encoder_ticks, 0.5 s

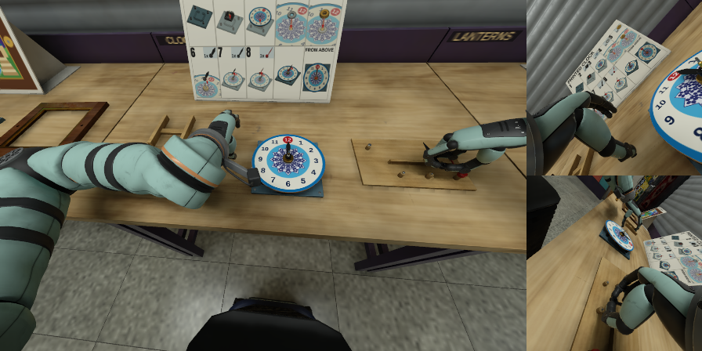R joints 97 105 -73 113 150 -68 -31, 498 -300 43, 0 -1 -100, 32 95 -1, 2, tips 14 28 90, 16 49 91, 6 37 54. L joints 84 56 -54 139 70 -132 133, 546 112 46, 45 2 -89, -89 -3 -45, 60, tips 13 -3 104, 18 -75 105, 4 -75 105. Torso joints 81. Base. Camera 269 8 333, 54 9 -84, 10 -99 -4
3150,3246,1218,3335,3755,1273,1700,2,14,28,90,16,49,91,6,37,54,3005,2686,1439,3629,2845,541,3557,60,13,-3,104,18,-75,105,4,-75,105,81,0,0,2048

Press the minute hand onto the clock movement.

3201,3169,1258,3378,3685,1277,1874,0,15,30,89,16,46,90,6,37,54,3005,2686,1439,3629,2845,541,3557,60,13,-3,104,18,-76,105,4,-74,105,81,0,0,2048
